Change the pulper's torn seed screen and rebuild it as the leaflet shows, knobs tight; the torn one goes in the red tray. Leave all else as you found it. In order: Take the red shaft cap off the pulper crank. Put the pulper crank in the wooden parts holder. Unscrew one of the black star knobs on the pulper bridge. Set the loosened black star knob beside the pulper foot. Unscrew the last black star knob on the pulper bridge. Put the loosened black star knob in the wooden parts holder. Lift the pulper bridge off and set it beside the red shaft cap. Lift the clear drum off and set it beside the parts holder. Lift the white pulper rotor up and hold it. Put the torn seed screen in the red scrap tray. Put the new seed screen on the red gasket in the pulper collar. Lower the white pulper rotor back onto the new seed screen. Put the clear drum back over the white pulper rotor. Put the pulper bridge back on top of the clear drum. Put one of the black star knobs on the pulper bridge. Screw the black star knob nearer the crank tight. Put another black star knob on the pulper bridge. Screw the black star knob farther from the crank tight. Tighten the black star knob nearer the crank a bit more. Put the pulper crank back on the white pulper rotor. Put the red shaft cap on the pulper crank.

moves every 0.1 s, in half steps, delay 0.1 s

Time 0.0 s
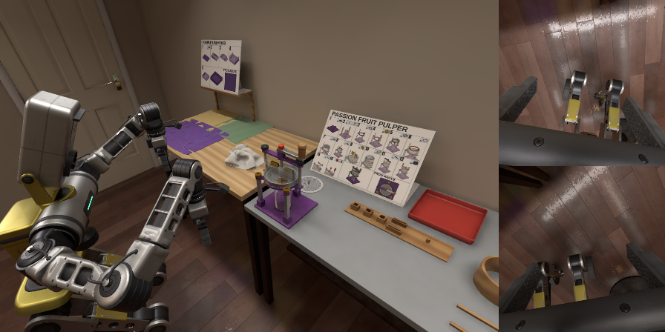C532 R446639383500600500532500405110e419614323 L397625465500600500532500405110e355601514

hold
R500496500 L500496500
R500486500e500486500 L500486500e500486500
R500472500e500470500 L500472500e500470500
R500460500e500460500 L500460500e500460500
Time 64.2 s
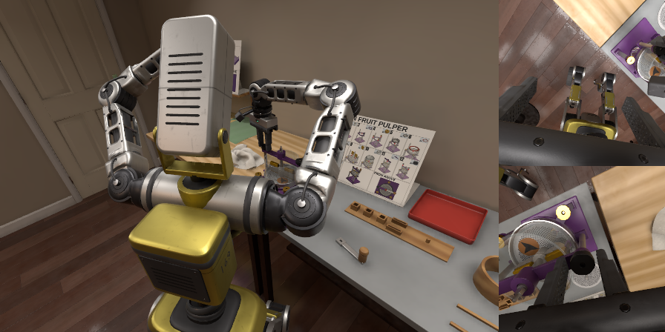C532 R498612455500600500455500589037e546554401 L451569451500600500595500469110e389548437

R500500500500612500500
R500498500500604500500
R500500500500566500500
hold
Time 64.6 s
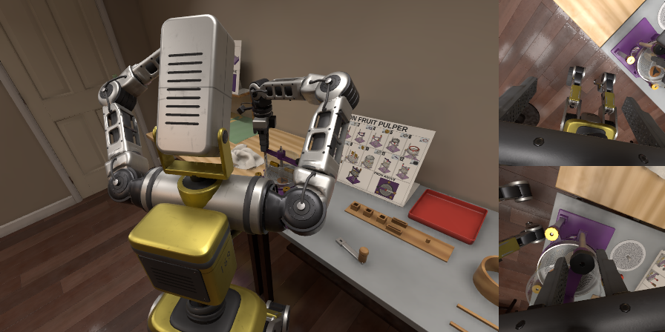C532 R498612455500600500534500594037e543548399 L451569451500600500595500469110e389548437

hold
hold
R500500500500500500463
hold
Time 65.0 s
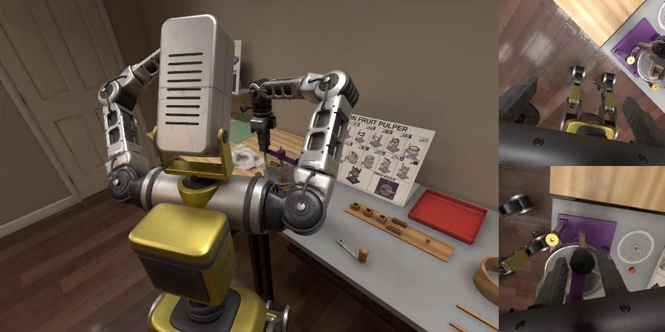C532 R498612455500600500544500590037e542548399 L451569451500600500595500469110e389548437

hold
hold
R500500500500474500500
R500500500500430500500
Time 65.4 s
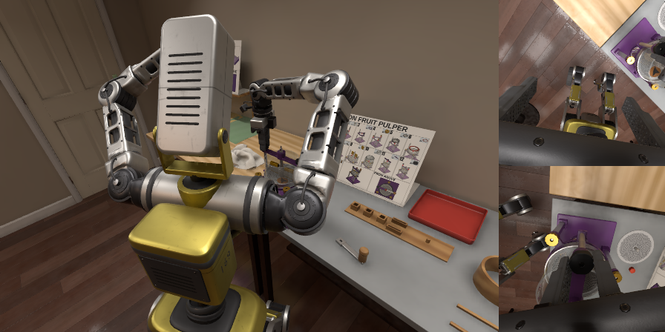C532 R498612455500600500542500591028e542548399 L451569451500600500595500469110e389548437

R500500500500400500500
R500500500500390500500
R500500500500388500500
R501500498500388500500
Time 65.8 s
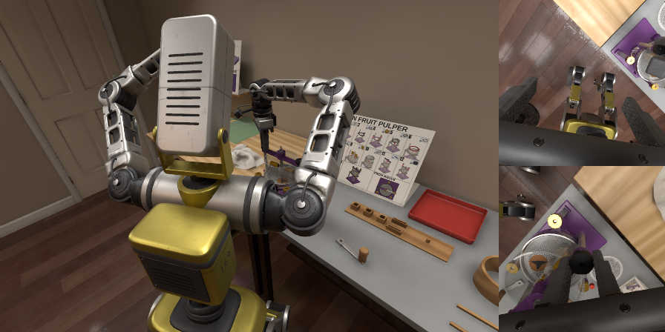C532 R498612455500600500481500598028e545552400 L451569451500600500595500469110e389548437

R501500498500388500500
R501500498500388500500e506516507
R501500498500388500500
R501500498500388500500
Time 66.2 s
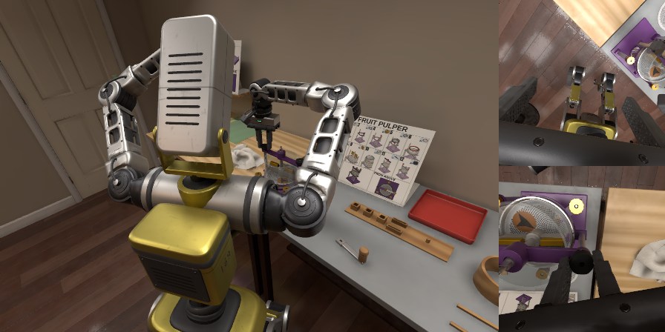C532 R498612455500600500410500543028e547556402 L451569451500600500595500469110e389548437

R501500498500388500500
R501500498500388500500
R501500498500388500500
R501500498500386500500
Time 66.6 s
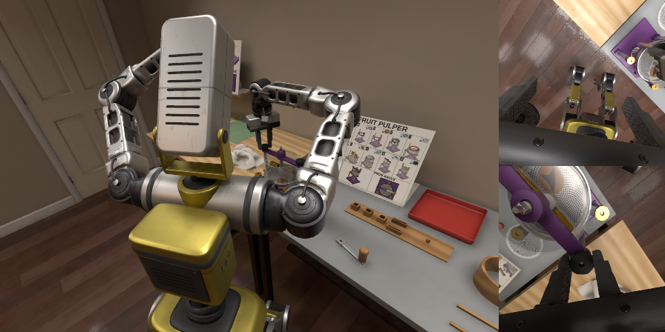C532 R498612455500600500407500462028e549561404 L451569451500600500595500469110e389548437

R501500498500386500500
R501500498500388500500e503510503
R501500498501388498500
R501500498501388498500
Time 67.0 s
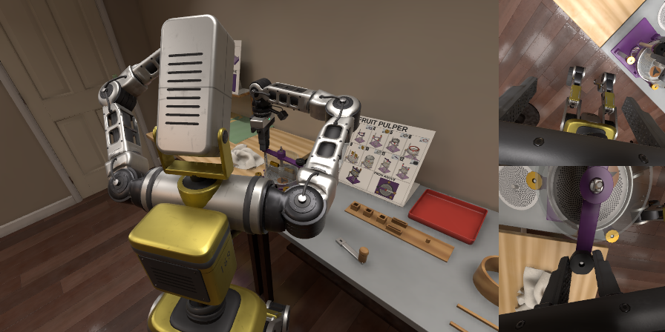C532 R498612455500600500457500410028e550565405 L451569451500600500595500469110e389548437

R501500498500388500500
R500500500500388500500
R500500500500388500500
R500500500500388500500
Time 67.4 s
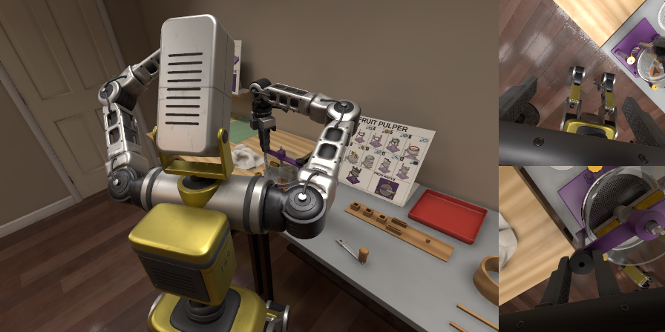C532 R498612455500600500547500412028e550568406 L451569451500600500595500469110e389548437

R500500500500388500500
R500500500500388500500e502506501
R500500500500388500500
R500500500500388500500
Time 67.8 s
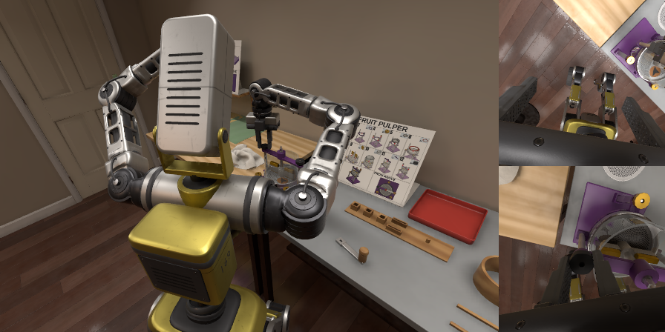C532 R498612455500600500597500476028e550571407 L451569451500600500595500469110e389548437

R500500500500388500500
R500498500500388500500
R500500500500412500500
R500500500500456500500
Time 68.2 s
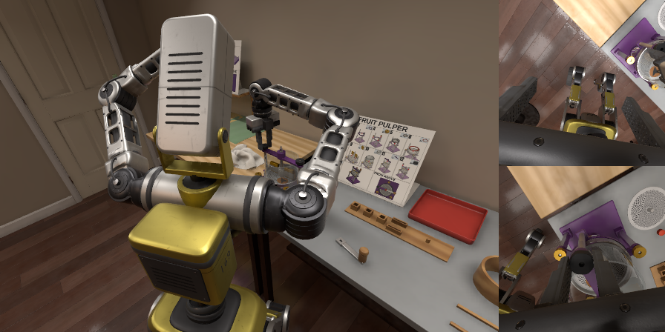C532 R498612455500600500584500554028e550573408 L451569451500600500595500469110e389548437

hold
hold
R500500500500500500514
R500500500500500500509
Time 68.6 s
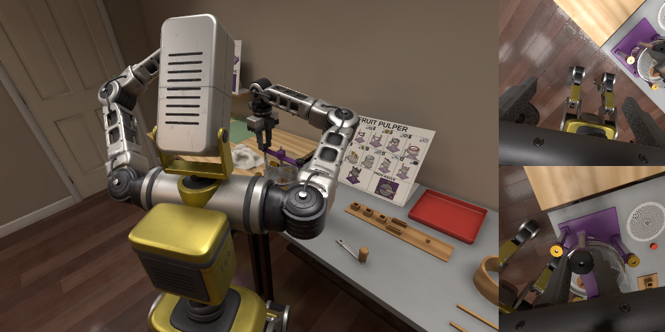C532 R498612455500600500578500563031e550574408 L451569451500600500595500469110e389548437

R500500500500508500500
R500500500500542500500
R500500500500580500500
R500500500500598500500
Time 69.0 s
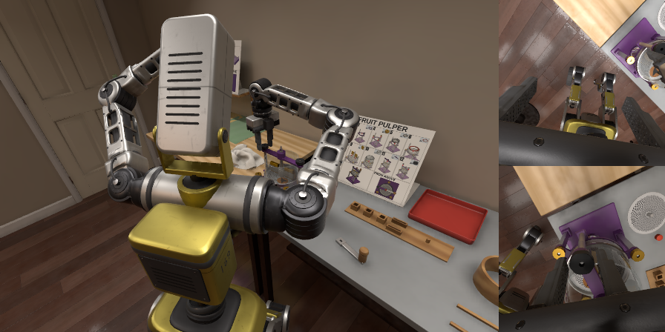C532 R498612455500600500589500545037e550574408 L451569451500600500595500469110e389548437

R500498500500602500500e500482494
R500498500500602500500
R500500500502602501500
R500500500500602500500
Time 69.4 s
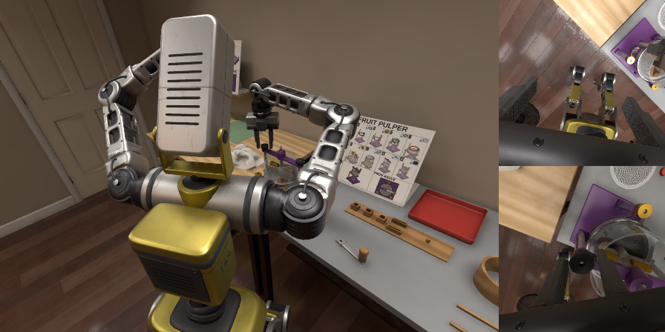C532 R498611455500600500596500471037e550571407 L451569451500600500595500469110e389548437

R500500500500602500500
R500500500500602500500
R500500500500602500500
R500500500500602500500
